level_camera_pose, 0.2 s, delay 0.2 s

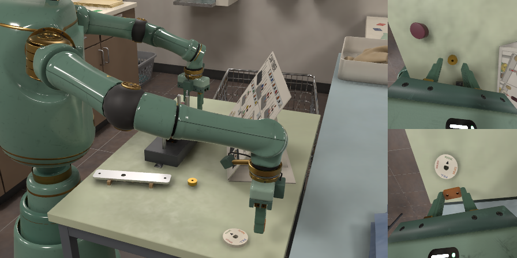R 152 601 754, 0 100 -1, 24 0 97, 39. L 1 614 1434, 0 100 0, 84 0 -55, 46. Base. Camera 662, 0 44 90, 100 0 0
R538650438500600499524500597039 L500654609500600500584500445046 B500500500

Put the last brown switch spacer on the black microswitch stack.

R528638450500600500497500600028
